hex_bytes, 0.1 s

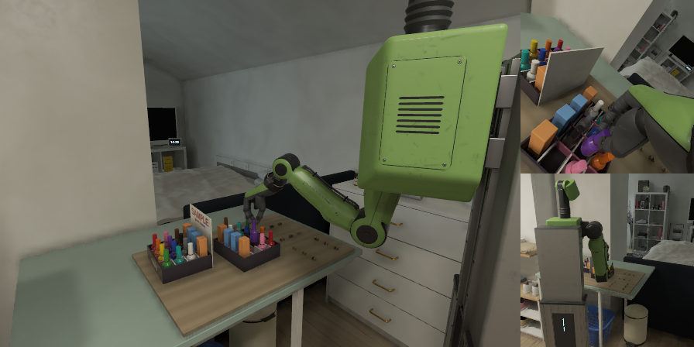R -18 354 872, -3 100 -1, -77 -2 64, 6, tips 15 37 124, 24 58 125, 6 57 125, -10 43 55. Base. Camera 1310, 0 22 98, 100 0 0

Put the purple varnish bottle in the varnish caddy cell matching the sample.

7FB7F983A7F57F57F6FFF800800800800800800800800800800800800800800800
